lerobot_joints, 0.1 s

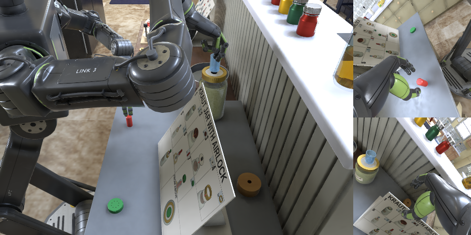R joints 105 34 -80 112 -109 97 -106, 477 -102 1176, 0 -6 -100, 100 -2 0, 70, tips 15 4 124, 24 90 126, 6 90 125, -10 40 66, -21 39 59. L joints 39 57 -68 134 70 -57 -24, 262 102 888, 0 0 -100, 2 100 0, 46, tips 15 -16 124, 23 -78 126, 6 -77 125, -10 -40 66, -21 -39 60. Torso joints 474. Base. Camera 228 -754 1540, 20 74 -64, 97 -26 0
{"right_j1.pos": 104.8, "right_j2.pos": 34.1, "right_j3.pos": -80.1, "right_j4.pos": 111.5, "right_j5.pos": -109.2, "right_j6.pos": 97.5, "right_j7.pos": -106.0, "right_grip.pos": 73, "right_thumb_x.pos": 15.3, "right_thumb_y.pos": 4.4, "right_thumb_z.pos": 124.1, "right_index_x.pos": 24.2, "right_index_y.pos": 89.6, "right_index_z.pos": 125.6, "right_middle_x.pos": 6.3, "right_middle_y.pos": 89.5, "right_middle_z.pos": 125.1, "right_ring_x.pos": -9.9, "right_ring_y.pos": 40.3, "right_ring_z.pos": 65.8, "right_little_x.pos": -20.9, "right_little_y.pos": 38.7, "right_little_z.pos": 59.5, "left_j1.pos": 38.7, "left_j2.pos": 57.3, "left_j3.pos": -68.1, "left_j4.pos": 133.5, "left_j5.pos": 69.7, "left_j6.pos": -56.7, "left_j7.pos": -24.5, "left_grip.pos": 48, "left_thumb_x.pos": 14.9, "left_thumb_y.pos": -16.5, "left_thumb_z.pos": 124.4, "left_index_x.pos": 23.4, "left_index_y.pos": -77.6, "left_index_z.pos": 125.5, "left_middle_x.pos": 6.0, "left_middle_y.pos": -76.8, "left_middle_z.pos": 125.0, "left_ring_x.pos": -9.8, "left_ring_y.pos": -40.2, "left_ring_z.pos": 66.0, "left_little_x.pos": -20.9, "left_little_y.pos": -39.2, "left_little_z.pos": 59.6, "t1.pos": 473.7, "forward.pos": 0.0, "left.pos": 0.0, "turn_left.pos": 0.0}

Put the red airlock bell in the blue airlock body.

{"right_j1.pos": 105.0, "right_j2.pos": 42.1, "right_j3.pos": -78.1, "right_j4.pos": 116.7, "right_j5.pos": -106.8, "right_j6.pos": 97.4, "right_j7.pos": -107.9, "right_grip.pos": 75, "right_thumb_x.pos": 15.4, "right_thumb_y.pos": 3.8, "right_thumb_z.pos": 124.1, "right_index_x.pos": 24.2, "right_index_y.pos": 90.1, "right_index_z.pos": 125.5, "right_middle_x.pos": 6.3, "right_middle_y.pos": 91.1, "right_middle_z.pos": 125.1, "right_ring_x.pos": -9.9, "right_ring_y.pos": 40.3, "right_ring_z.pos": 65.8, "right_little_x.pos": -20.6, "right_little_y.pos": 38.7, "right_little_z.pos": 59.6, "left_j1.pos": 38.8, "left_j2.pos": 57.2, "left_j3.pos": -68.1, "left_j4.pos": 133.5, "left_j5.pos": 69.6, "left_j6.pos": -56.8, "left_j7.pos": -24.4, "left_grip.pos": 48, "left_thumb_x.pos": 14.5, "left_thumb_y.pos": -16.5, "left_thumb_z.pos": 124.4, "left_index_x.pos": 23.5, "left_index_y.pos": -77.6, "left_index_z.pos": 125.5, "left_middle_x.pos": 6.0, "left_middle_y.pos": -76.9, "left_middle_z.pos": 125.0, "left_ring_x.pos": -9.9, "left_ring_y.pos": -40.2, "left_ring_z.pos": 66.0, "left_little_x.pos": -20.6, "left_little_y.pos": -39.2, "left_little_z.pos": 58.9, "t1.pos": 473.7, "forward.pos": 0.0, "left.pos": 0.0, "turn_left.pos": 0.0}
